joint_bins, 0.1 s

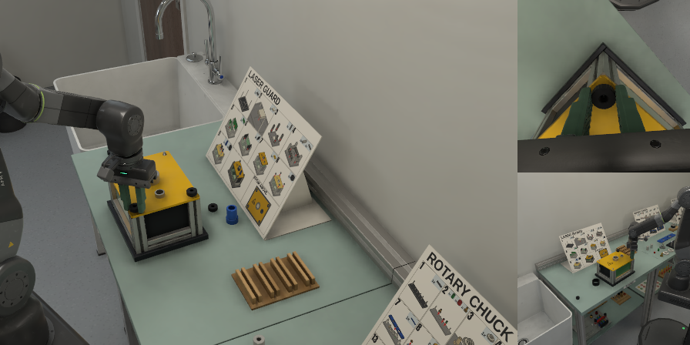R joints -14 15 107 0 58 166, 409 18 1029, 0 0 -100, -47 88 0, 25. Torso joints 477. Base. Camera -224 -1004 1923, 59 58 -57, 69 -72 -1

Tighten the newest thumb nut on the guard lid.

128 128 128 128 127 128 0 128 128 128 128
